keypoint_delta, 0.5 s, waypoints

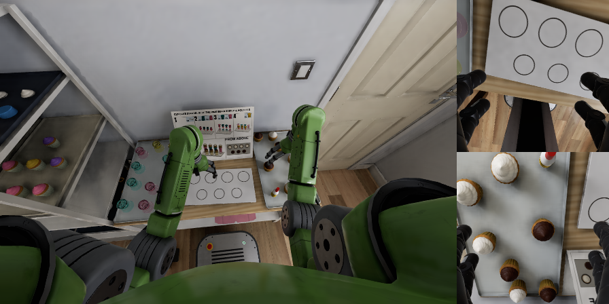R 254 600 355, 0 100 0, -100 0 -9, 126, tips 18 -74 147, 18 74 147, -18 74 147, -18 -74 147. L -122 603 271, 0 100 0, 96 0 28, 102, tips 18 59 147, 18 -58 147, -18 -58 147, -18 58 147. Base. Camera 790, 0 84 55, 100 0 0

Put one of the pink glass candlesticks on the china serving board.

R500500500 L476507502455501523546501478t500487500i500521500m500521500r500479500 B500500500
